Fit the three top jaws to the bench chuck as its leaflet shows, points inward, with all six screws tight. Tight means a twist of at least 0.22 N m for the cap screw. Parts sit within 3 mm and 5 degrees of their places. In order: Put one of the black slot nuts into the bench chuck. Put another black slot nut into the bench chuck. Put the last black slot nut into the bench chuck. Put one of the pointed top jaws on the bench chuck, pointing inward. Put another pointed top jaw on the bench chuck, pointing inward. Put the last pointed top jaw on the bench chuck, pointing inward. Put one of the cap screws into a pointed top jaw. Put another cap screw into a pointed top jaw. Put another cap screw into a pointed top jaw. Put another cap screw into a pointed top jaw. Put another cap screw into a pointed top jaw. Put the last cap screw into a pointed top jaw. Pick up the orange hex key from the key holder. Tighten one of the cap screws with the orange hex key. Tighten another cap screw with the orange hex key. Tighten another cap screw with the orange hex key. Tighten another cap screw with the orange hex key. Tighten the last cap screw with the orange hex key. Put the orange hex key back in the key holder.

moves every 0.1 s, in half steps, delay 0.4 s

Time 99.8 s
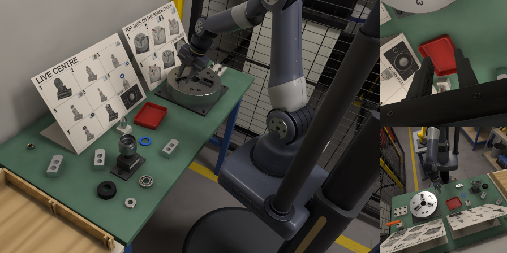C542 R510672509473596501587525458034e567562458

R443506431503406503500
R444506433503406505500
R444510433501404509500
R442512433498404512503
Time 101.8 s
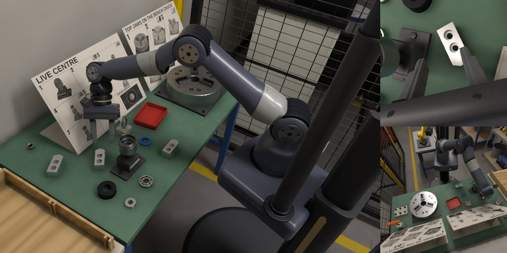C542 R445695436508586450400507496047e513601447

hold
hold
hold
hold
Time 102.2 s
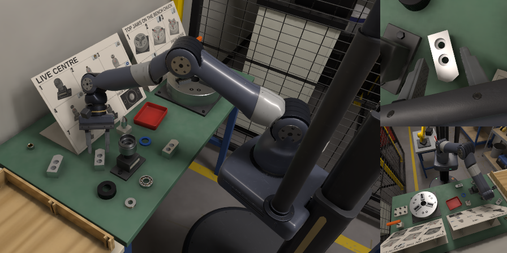C542 R442702433509585448401500483047e509610446

hold
R504498501
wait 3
R503510497
R502522492
R503528490
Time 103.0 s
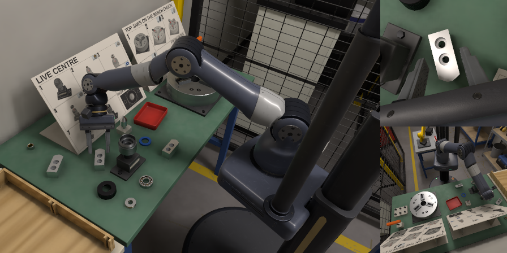C542 R443702434508585448401500484047e509610446

R505526491
R505522491
R504514495
R503506497
R503502499
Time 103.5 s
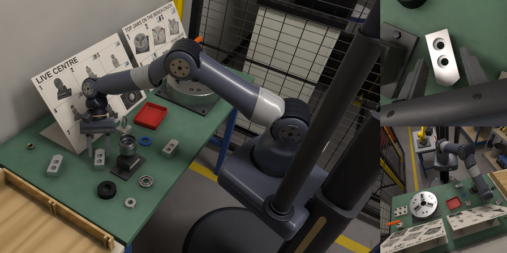C542 R443706432508585448401500484047e508612446

hold
hold
R503498499499500502473
hold
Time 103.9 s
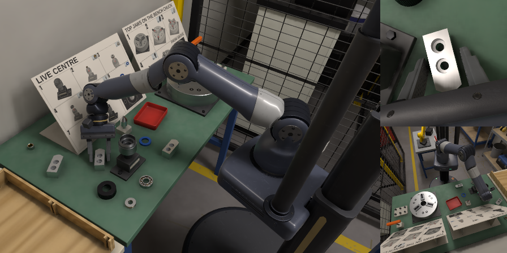C542 R443710431508585448401500484047e507614446

hold
hold
hold
hold
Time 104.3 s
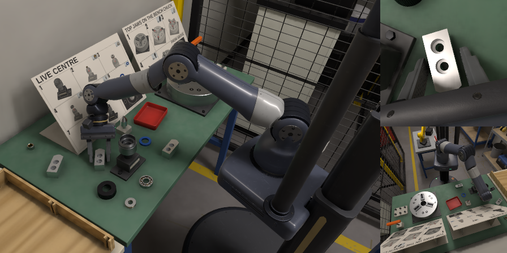C542 R443710431508585448401499484047e507614446

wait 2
R501478509501502498500
R503456522503504499500
R510434547506512494500
R521424572511522487500
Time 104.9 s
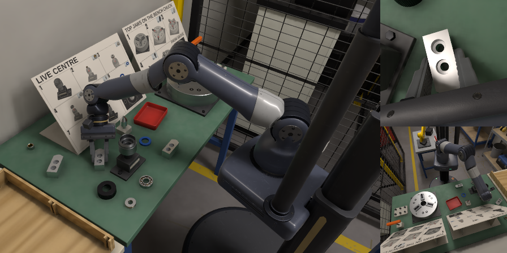C542 R443710431508585447401499484032e507614446

R532426588516534482500
R546430599522546478500
R555438604524554476500
R558444607527560475500
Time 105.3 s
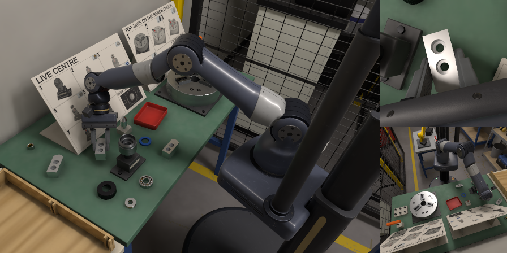C542 R444700438508586450400503491032e509609447

R562452606529564476500
R567458606530568478500
R570462607531572483500
R572464610532576485500
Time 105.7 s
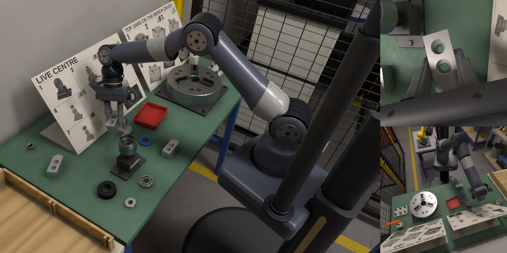C542 R454686460506592462406518529032e519595454

R572468608531578489500
R574472610532580493500
R576474609532580498500
R578478609532582500500
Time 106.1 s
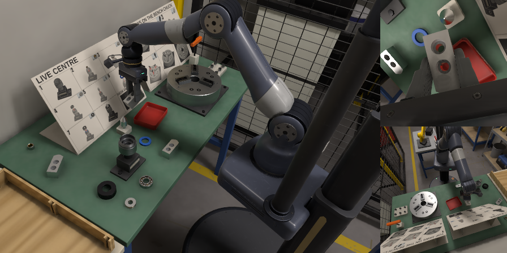C542 R468677484505598481438518576032e530584458

R578482609532584506500
R576486609532584511500
R578488609532584517500
R579492608531582521500
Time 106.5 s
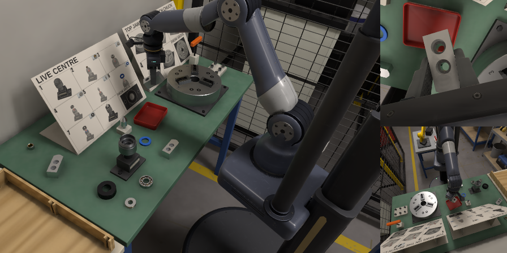C542 R484672508503600502495498600032e541576461

R580498608532584525500
R580506608531584529500
R578518603531578533500
R576530596528572536500
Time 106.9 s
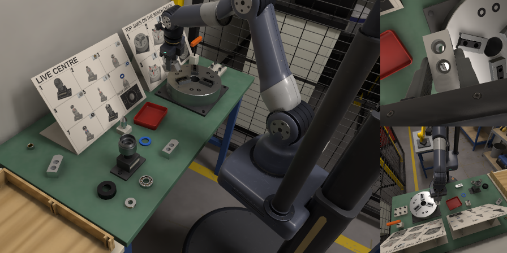C542 R501669532501597523556480581032e551572465

R563548579523560533500
R546560559519544525500
R524552531512522514500
R506534508504506506500
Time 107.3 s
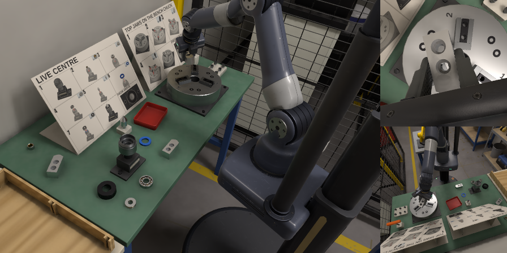C542 R518672555500590544595485529032e557572471

R503518499
R501508498
hold
hold
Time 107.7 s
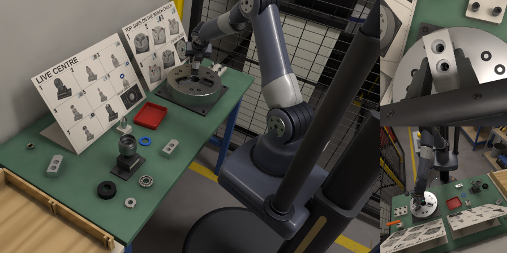C542 R526683566500584554600499501032e559578480

hold
hold
hold
hold
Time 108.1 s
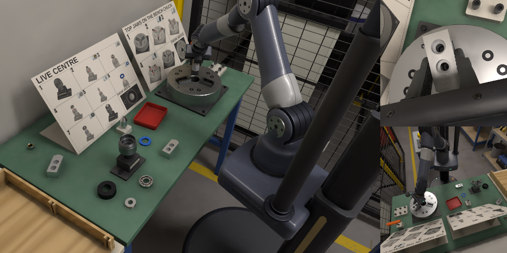C542 R526685566500584554600500501032e558579481

R501498496
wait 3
R502504501
R502508501
R503510499
R501506498
R501504498
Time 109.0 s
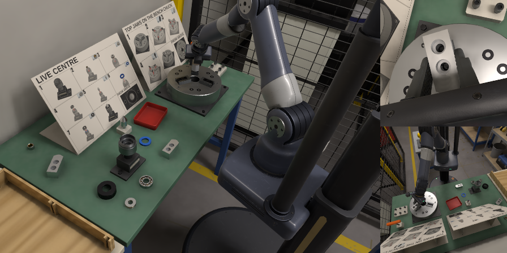C542 R526685566500584554600500501032e558579481

hold
R503500499
hold
hold
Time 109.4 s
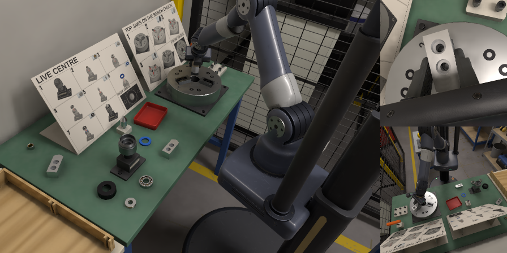C542 R526687566500584554600500501032e557580482

R503502499500500500512
hold
hold
hold
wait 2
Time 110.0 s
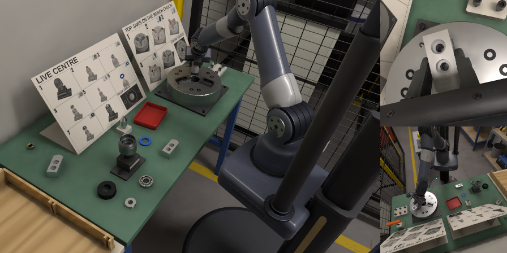C542 R526688566500584554600500501037e557580482

R501476498
R499450497
R494424492500498500500
R486408479498494499504
R465410453495488496500
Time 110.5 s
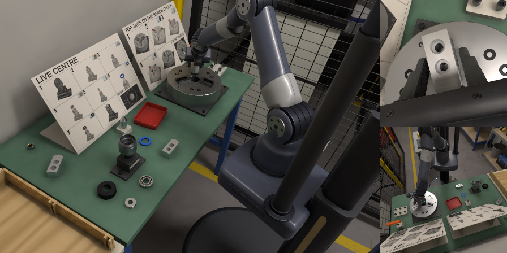C542 R526688566500584554600500501044e557581482

R445422430491480495503
R432442413491474495500
R426458404491472495504
R421472401491472495500
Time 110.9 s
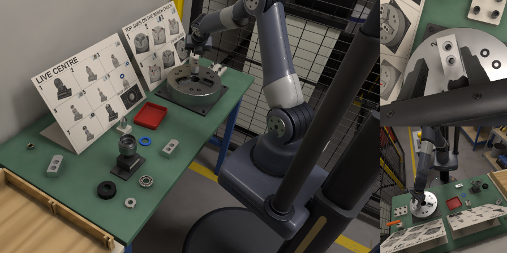C542 R524670563498585553600499504048e561573475

R421482401491470495504
R421488399491468495500
R418492396492468498503
R420498398492470499500
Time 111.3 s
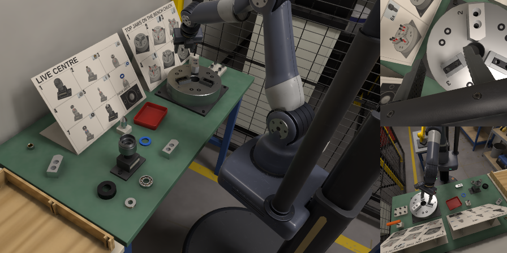C542 R508659543492588547597496524055e561566462

R420504398492470499504
R419506400494468498500
R420508398494468500504
R420512398496468501500
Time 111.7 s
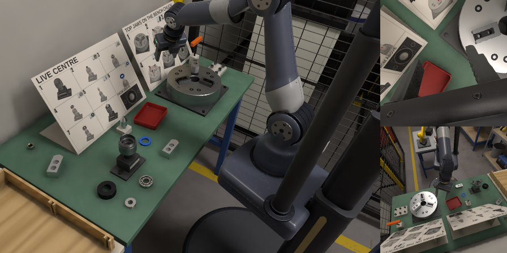C542 R490656521485591539589495546062e558563453

R421516401496468501504
R421518401495468503500
R423520401497468503503
R422522403499470504500
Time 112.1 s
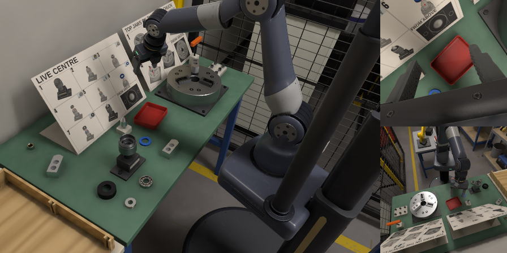C542 R472658498478593530575497566070e552564447

R423526401498470506504
R426530404498470506500
R425532406498470506503
R425536406498470506500
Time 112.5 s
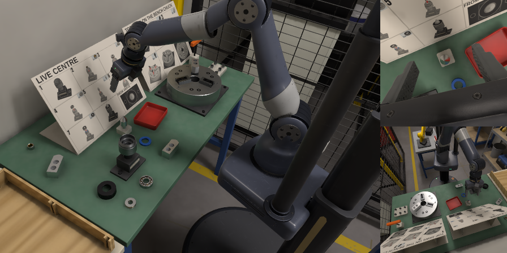C542 R454662476470593522557498582077e543568442

R427540407500470506504
R428548409502472507500
R430554412501472509500
R433564415501474509500
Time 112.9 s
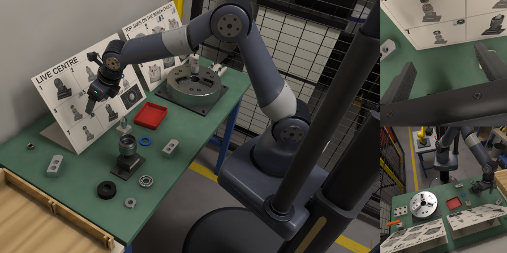C542 R437669455463592514537501593084e533574436

R439572423501476509504
R452578442500482506500
R468576462501488504500
R484558478501492504500
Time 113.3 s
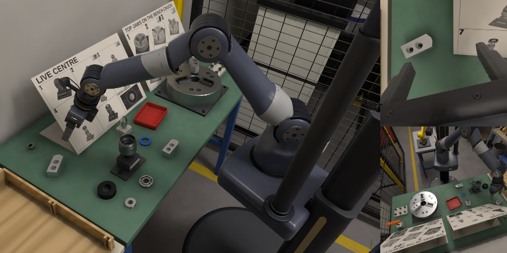C542 R420681434457590506516500599088e521585429

R496532492
R500516500
R501506503
R501500503
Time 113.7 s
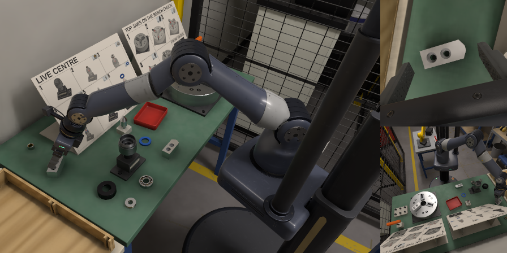C542 R411698422453588502503500600092e510601424

hold
hold
hold
hold
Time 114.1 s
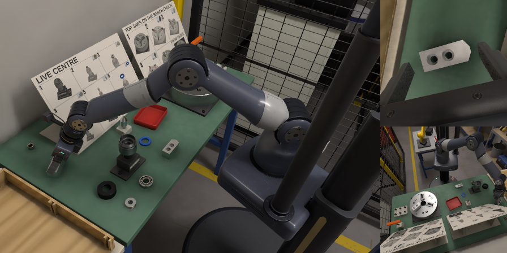C542 R410701422452588501502500600092e509604423

hold
R504498501
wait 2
R502496501
hold
R502500501
R498510499
R496522501
R494528500
R494528500
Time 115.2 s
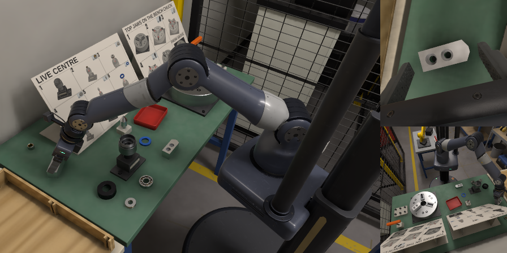C542 R410701422452588501503500600092e509604423

R496522501
R497516501
R500508500
R500502500
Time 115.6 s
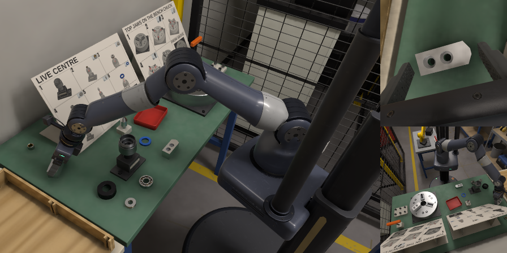C542 R409706422452588501503500600092e507608423

hold
hold
R504498501500500500472
hold
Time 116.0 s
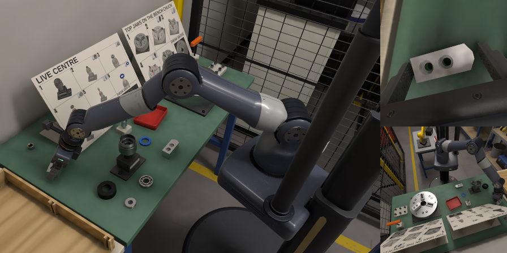C542 R408710422452588501503500600092e506611423

hold
hold
hold
hold
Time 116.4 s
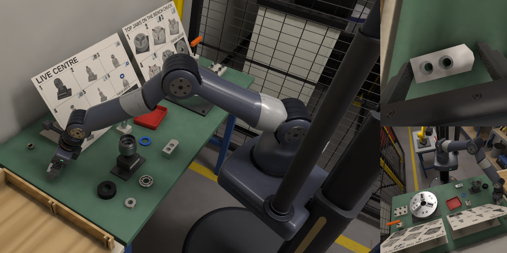C542 R408710422452588501503500600087e506611423

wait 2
R503476499
R504450499500498500500
R513418504500494500500
R530402512501490498500
R550396521501482496500
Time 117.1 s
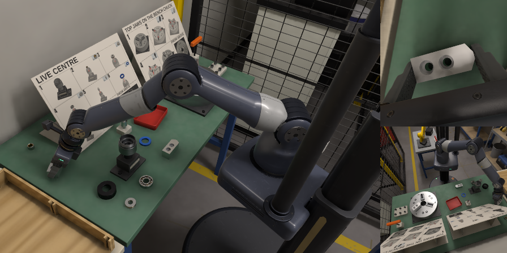C542 R408710422452588501502500600076e506611423

R569400527502474494500
R586414532502468494500
R600430537502464492500
R608444542500460494500
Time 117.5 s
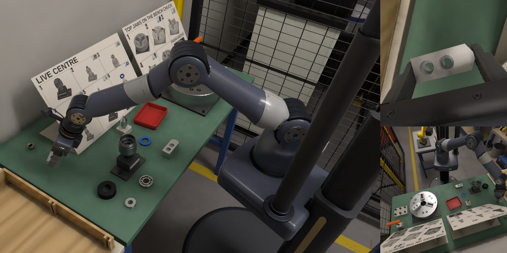C542 R411695423453588500498500600076e511600425

R614456545499458496500
R617468547499456496500
R614476543499456497500
R607484541498458499500
